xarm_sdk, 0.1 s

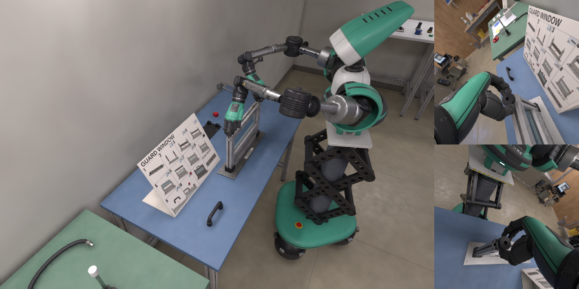R 439 -81 1024, 0 0 -100, -80 61 0, 25, tips 14 27 124, 24 68 125, 5 67 125, -10 40 60, -21 40 54. L 523 236 1025, 0 0 -100, -14 -99 0, 26, tips 16 -26 124, 24 -67 125, 6 -68 125, -10 -40 60, -21 -39 54. Base. Camera 330 1205 1791, 19 -73 -65, -97 -25 -1
right.set_servo_cartesian([438.6, -80.9, 1023.9, -179.8, 0.0, -127.3])
right.set_gripper_position(223)
right.move_thumb(14.2, 27.2, 123.9)
right.move_index(24.4, 68.0, 125.2)
right.move_middle(5.3, 66.7, 124.7)
right.move_ring(-9.9, 40.4, 59.8)
right.move_little(-21.1, 40.2, 54.0)
left.set_servo_cartesian([522.7, 235.9, 1024.8, 179.9, 0.2, -8.3])
left.set_gripper_position(230)
left.move_thumb(15.6, -26.3, 124.1)
left.move_index(23.7, -66.6, 125.4)
left.move_middle(6.1, -67.9, 124.9)
left.move_ring(-9.6, -40.3, 60.2)
left.move_little(-20.7, -39.3, 54.4)
base.move(0.0, 0.0, 0.0)

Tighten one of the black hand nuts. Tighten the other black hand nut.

right.set_servo_cartesian([436.8, -82.2, 1024.4, -180.1, 0.0, -153.9])
right.set_gripper_position(91)
right.move_thumb(18.2, 52.9, 114.5)
right.move_index(22.0, 52.5, 120.4)
right.move_middle(5.2, 53.9, 119.8)
right.move_ring(-9.9, 40.9, 57.5)
right.move_little(-20.9, 40.2, 53.0)
left.set_servo_cartesian([521.0, 236.5, 1025.3, 179.9, 0.2, -35.1])
left.set_gripper_position(95)
left.move_thumb(17.1, -47.8, 117.1)
left.move_index(22.2, -54.1, 121.9)
left.move_middle(6.0, -58.4, 121.4)
left.move_ring(-9.6, -40.8, 57.6)
left.move_little(-20.5, -39.5, 52.9)
base.move(0.0, -0.1, 0.0)
